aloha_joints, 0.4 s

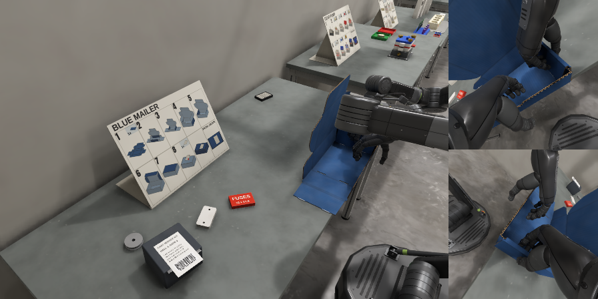R joints 42 36 -44 111 73 -87 -38, 384 -117 831, 1 -14 -99, -4 99 -14, 15, tips 12 33 125, 23 64 128, 3 63 123, -13 61 121, -27 63 110. L joints 93 12 -112 127 49 -89 124, 317 -4 837, -12 -1 -99, -99 -3 12, 63, tips 15 -7 124, 21 -85 125, 4 -86 125, -12 -85 121, -28 -83 109. Torso joints 270. Base. Camera 198 1049 1550, 48 -64 -60, -79 -61 1
[1.622, 0.213, -1.959, 2.225, 0.863, -1.545, 2.156, 0.66, 0.015, -0.007, 0.124, 0.021, -0.085, 0.125, 0.004, -0.086, 0.125, -0.012, -0.085, 0.121, -0.028, -0.083, 0.109, 0.735, 0.636, -0.766, 1.938, 1.279, -1.527, -0.666, 0.16, 0.012, 0.033, 0.125, 0.023, 0.064, 0.128, 0.003, 0.063, 0.123, -0.013, 0.061, 0.121, -0.027, 0.063, 0.110, 0.270, 0.000, 0.000, 0.000]

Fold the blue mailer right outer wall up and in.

[1.623, 0.214, -1.959, 2.224, 0.864, -1.544, 2.155, 0.52, 0.015, -0.013, 0.124, 0.021, -0.076, 0.125, 0.004, -0.078, 0.125, -0.012, -0.077, 0.121, -0.028, -0.073, 0.109, 0.737, 0.633, -0.772, 1.935, 1.271, -1.531, -0.660, 0.01, 0.016, 0.067, 0.111, 0.022, 0.056, 0.125, 0.004, 0.054, 0.120, -0.013, 0.057, 0.120, -0.027, 0.063, 0.110, 0.270, 0.000, 0.000, 0.000]
